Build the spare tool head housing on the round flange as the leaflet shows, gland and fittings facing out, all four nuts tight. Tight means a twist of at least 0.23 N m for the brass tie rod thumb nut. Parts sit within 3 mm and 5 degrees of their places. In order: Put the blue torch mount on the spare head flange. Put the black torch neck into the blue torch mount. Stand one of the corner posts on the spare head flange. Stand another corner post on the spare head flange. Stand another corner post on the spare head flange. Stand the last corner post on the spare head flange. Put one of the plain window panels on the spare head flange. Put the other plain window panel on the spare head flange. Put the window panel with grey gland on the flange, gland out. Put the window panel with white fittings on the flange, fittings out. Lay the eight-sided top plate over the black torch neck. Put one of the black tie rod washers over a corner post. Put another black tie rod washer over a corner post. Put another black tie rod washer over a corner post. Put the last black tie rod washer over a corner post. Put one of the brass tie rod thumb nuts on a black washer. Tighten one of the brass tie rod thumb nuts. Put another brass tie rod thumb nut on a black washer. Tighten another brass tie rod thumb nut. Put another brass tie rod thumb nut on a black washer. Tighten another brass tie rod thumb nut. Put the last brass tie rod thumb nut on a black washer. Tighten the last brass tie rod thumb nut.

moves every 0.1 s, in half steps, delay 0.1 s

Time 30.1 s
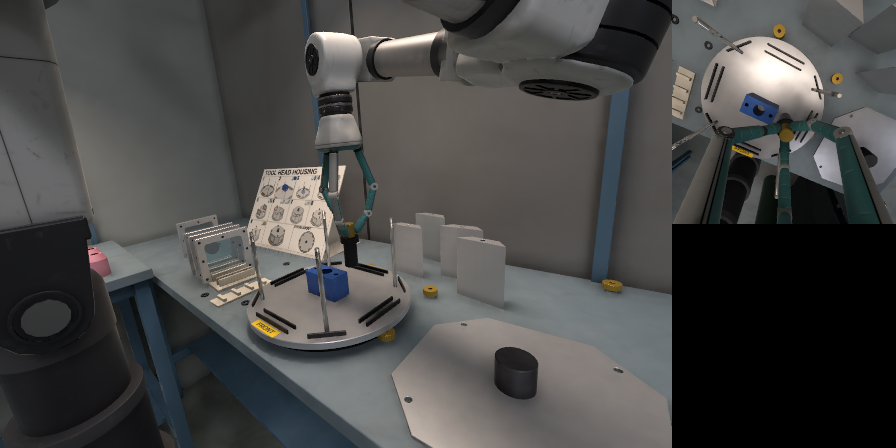C514 R498537392500600499568500427015t500489699i514509699m487508699e549479318

R439512531
R466506515
R482502508m524484488
hold
hold
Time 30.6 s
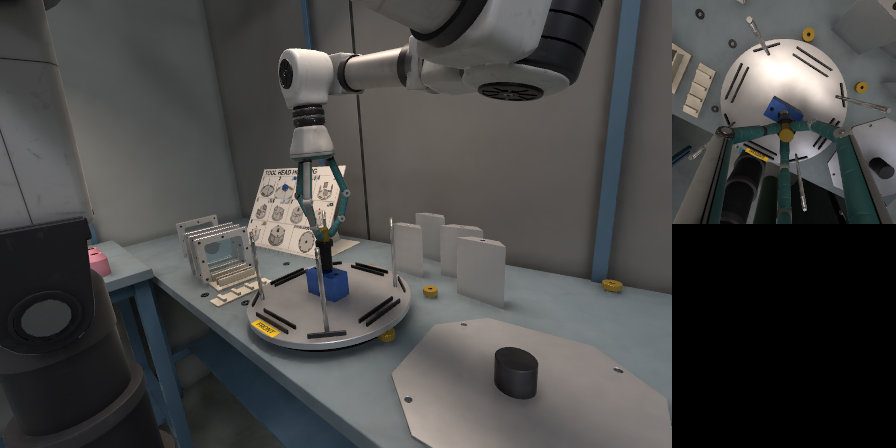C514 R488539397499600500571500430015t500489699i514509699m487508699e545478330

hold
hold
hold
R496498500500498498500
hold
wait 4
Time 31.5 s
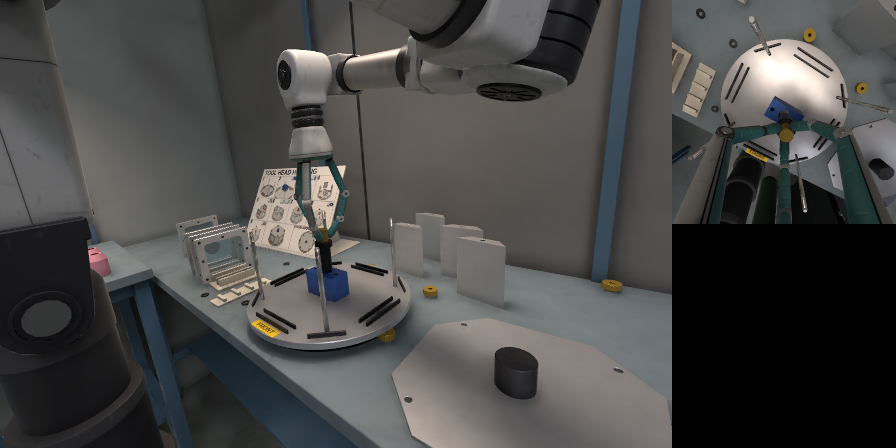C514 R488539397500600500572500431015t500489699i514509699m487508699e545477330

hold
R496500500
Rt501520492i473482487
hold
R498498500
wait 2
R496496500502500500500
R496498502504500502500
R494500504506500502500
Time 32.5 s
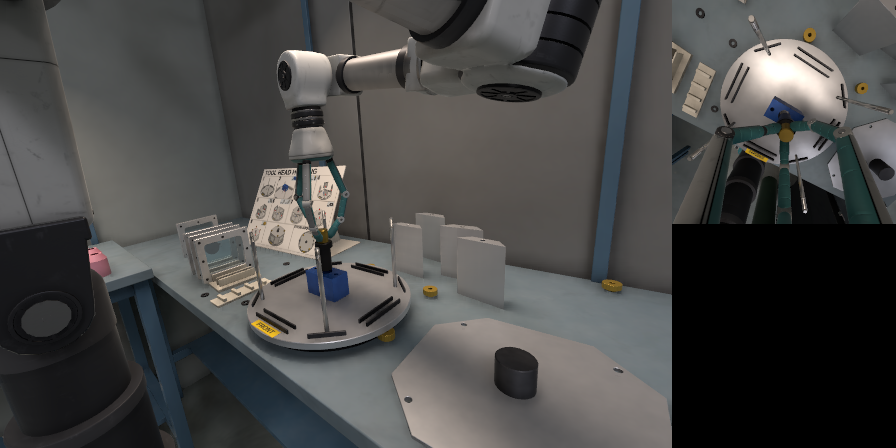C514 R488540397500600500572500431015t500489699i514509699m487508699e545478330

hold
R496502502
R496506500
R498510500
R498514500t501520493m524484488
